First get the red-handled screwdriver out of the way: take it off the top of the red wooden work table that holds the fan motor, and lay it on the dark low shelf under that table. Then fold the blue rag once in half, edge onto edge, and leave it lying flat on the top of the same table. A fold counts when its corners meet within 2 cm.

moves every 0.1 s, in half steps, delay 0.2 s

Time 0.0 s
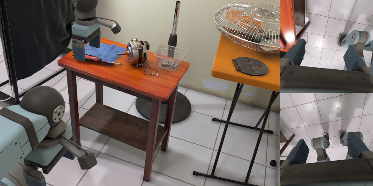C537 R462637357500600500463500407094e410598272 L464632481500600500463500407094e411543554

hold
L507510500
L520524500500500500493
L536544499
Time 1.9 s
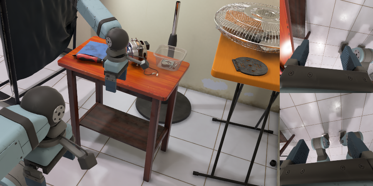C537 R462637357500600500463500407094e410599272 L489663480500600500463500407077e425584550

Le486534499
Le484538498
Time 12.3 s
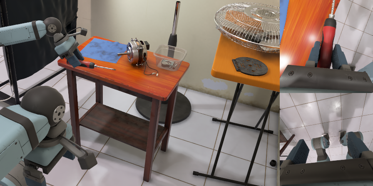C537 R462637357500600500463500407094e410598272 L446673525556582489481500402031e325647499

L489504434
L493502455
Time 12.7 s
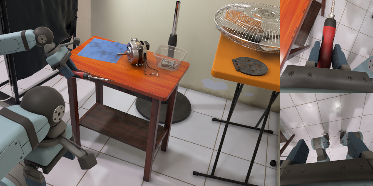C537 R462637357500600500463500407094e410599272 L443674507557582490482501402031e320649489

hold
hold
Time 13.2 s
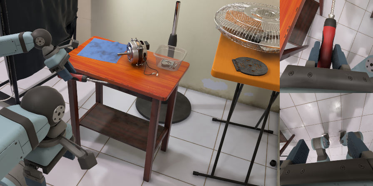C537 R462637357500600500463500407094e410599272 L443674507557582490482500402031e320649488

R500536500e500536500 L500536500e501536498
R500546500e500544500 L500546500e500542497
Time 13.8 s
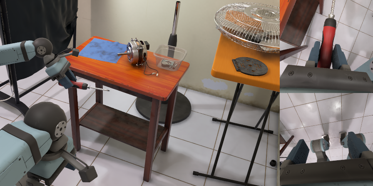C537 R462650357500600500463500407094e410611272 L443687507557582490482500402031e320661487

R500540500e500540500 L500540500e500540500
R500540500e500540500 L500538500e502540501
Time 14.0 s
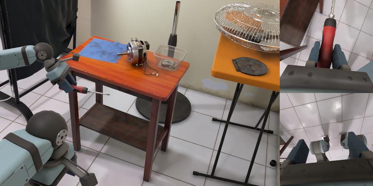C537 R462655357500600500463500407094e410615272 L443692507557582490482500402031e320665487

R500540500e500540500 L500538500e502540501
R500536500e500538500 L500536500e500540503
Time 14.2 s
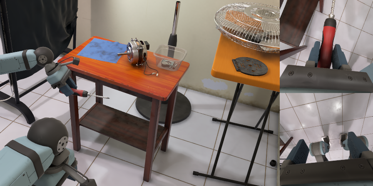C537 R462659357500600500463500407094e410620272 L443697507557582490482500402031e320670487

R500526500e501534498 L500526500e501540506
R500512500e501520498 L500512500
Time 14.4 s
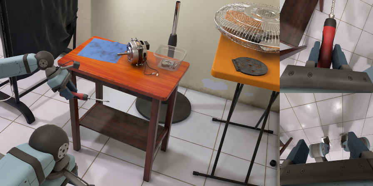C537 R462663357500600500463500407094e410624272 L443701507557582490482500402031e320674487

hold
hold
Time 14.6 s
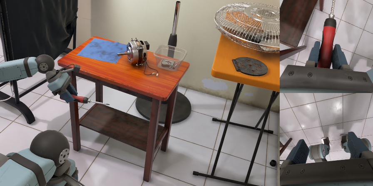C537 R462665357500600500463500407094e410627272 L443702507557582490482500402031e320678488

hold
hold
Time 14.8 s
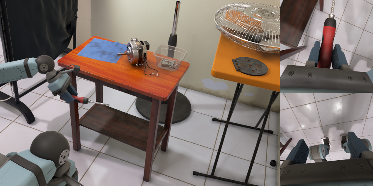C537 R462665357500600500463500407094e410627272 L443702507557582490482500402031e320677488

hold
Le495488516
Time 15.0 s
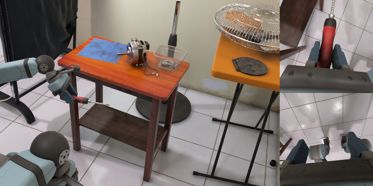C537 R462665357500600500463500407094e410627272 L443702507557582490482500402031e320677488

Le489476539
Le488468550
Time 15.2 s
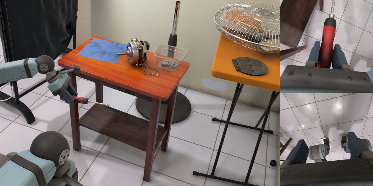C537 R462665357500600500463500407094e410627272 L443702507557582490482500402031e320676489

L502508501500498500500e493478537
L508526503500494500500e504500505
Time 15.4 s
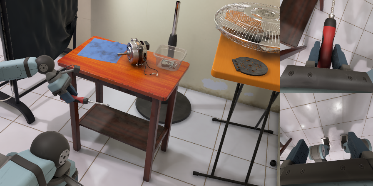C537 R462665357500600500463500407094e410627272 L443703507556582490483500402031e318673495

L515552504498488499500
L520576507500482500500
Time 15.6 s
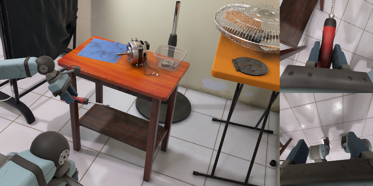C537 R462665357500600500463500407094e410627272 L444707507557582492486500401031e319673496

L524590508500478500500
L527594507500478500500
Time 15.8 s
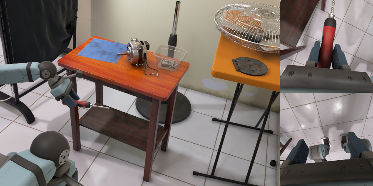C537 R462665357500600500463500407094e410627272 L446714508557582495491500400031e321677491

L528596509500478500500e536530475
L529596511500476500500e537522500
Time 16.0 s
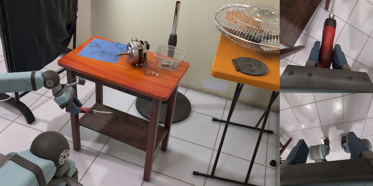C537 R462665357500600500463500407094e410627272 L450727509557582501502499400031e325681486

L534594518500478500500e542514524
L541588525500480500500e551510545
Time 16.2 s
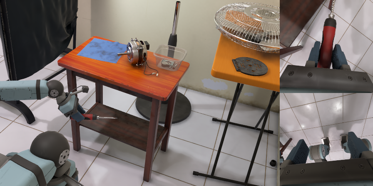C537 R462665357500600500463500407094e410627272 L453738510557582506511499401031e329684486

L545582536500482500500e561512542
L552574544500484500500e572524521
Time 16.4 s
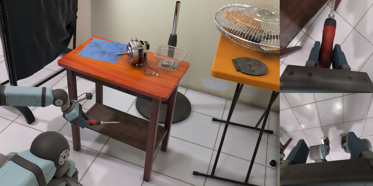C537 R462665357500600500463500407094e410627272 L457745513557582509516499401031e335685490

L559564551502486501500e580528507
L563556556502488501500e584524510
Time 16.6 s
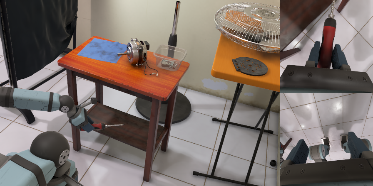C537 R462665357500600500463500407094e410627272 L463754517556582512522499403031e343687493

L565546563500490500500
L567538567500492500500
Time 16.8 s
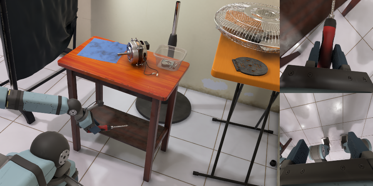C537 R462665357500600500463500407094e410627272 L472762525555582515528499404031e352690494

L570534567500494500500
L570534567500494500500
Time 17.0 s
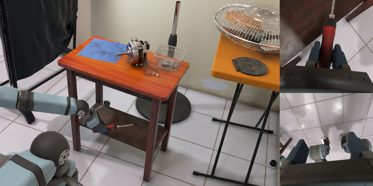C537 R462665357500600500463500407094e410627272 L477765531555582517530499405031e362691497

L562536561500494500500
L550536550
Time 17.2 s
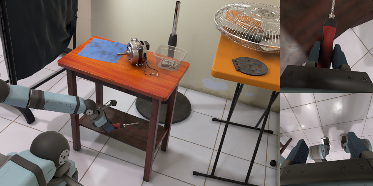C537 R462665357500600500463500407094e410627272 L485769538554582518532499405031e373691501

L537534535500498500500
L523530519
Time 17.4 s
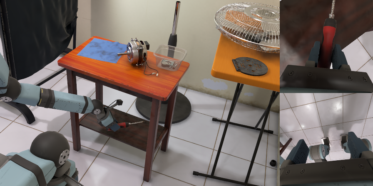C537 R462665357500600500463500407094e410627272 L491774544554582518533499406031e383689503

L513522510502498501516
L505510504
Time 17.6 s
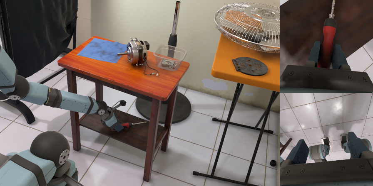C537 R462665357500600500463500407094e410627272 L494778546554582519534499406031e389688504

hold
hold
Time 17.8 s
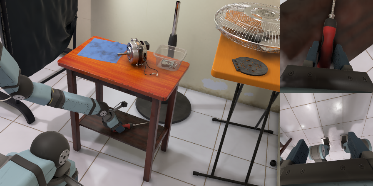C537 R462665357500600500463500407094e410627272 L494779547554582519534500406047e391688504

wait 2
L490482493
L476462485
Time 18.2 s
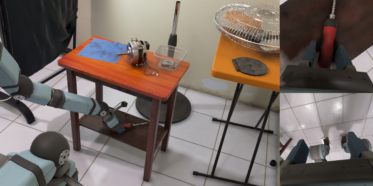C537 R462665357500600500463500407094e410627272 L494779547554582519534500406047e391688504

L457448471500502500500
L443442456498506499500
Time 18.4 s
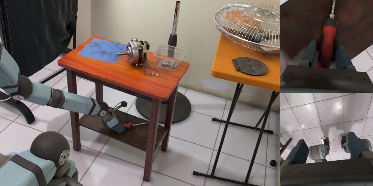C537 R462665357500600500463500407094e410627272 L493776546553582519534500406047e385689503

L434450438498508499500
L428460429501510498500
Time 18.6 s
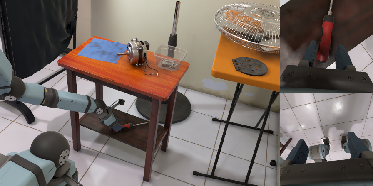C537 R462665357500600500463500407094e410627272 L487770542554582519533500406047e374690503

L427466424500510500500
L430466423500510500500e408492467
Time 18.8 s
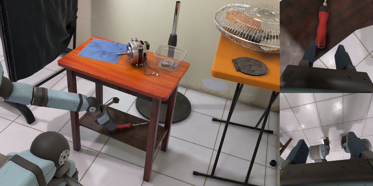C537 R462665357500600500463500407094e410627272 L480764535555582517530500405047e362690500

L432458427500512500500e413486470
L431448432499512502500
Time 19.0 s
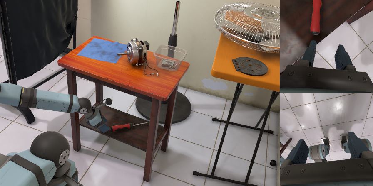C537 R462665357500600500463500407094e410627272 L472760526555582515526500404047e352689496

L438436439498514503500
L445424450499514504500
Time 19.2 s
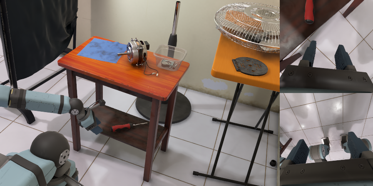C537 R462665357500600500463500407094e410627272 L462753517555582512521500402047e342687494

L455412464500514507500
L465402477500514507500
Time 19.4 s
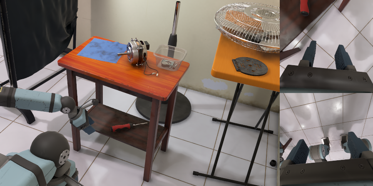C537 R462665357500600500463500407094e410627272 L458747512555583510517500401047e334683495

L474396488500514507500
L480394497498514509500
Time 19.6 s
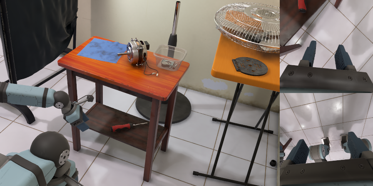C537 R462665357500600500463500407094e410627272 L453737509553585507512501401047e329678498

L484394501498514509500
L486394502500512510500
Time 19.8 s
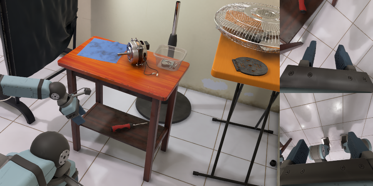C537 R462665357500600500463500407094e410627272 L450725508551586505507501400047e327673505

L488394503500512510500
L488392503497514510500
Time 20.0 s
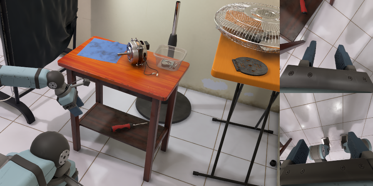C537 R462665357500600500463500407094e410627272 L448713508548588502502501400047e326668511

L485392504497514510500e510456557
L486394505500512510500
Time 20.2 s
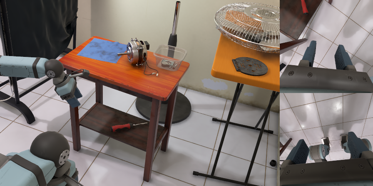C537 R462665357500600500463500407094e410627272 L447702509545589500498501400047e327663519

L491396516502512511500e525476541
L497400530500514513497e537490535
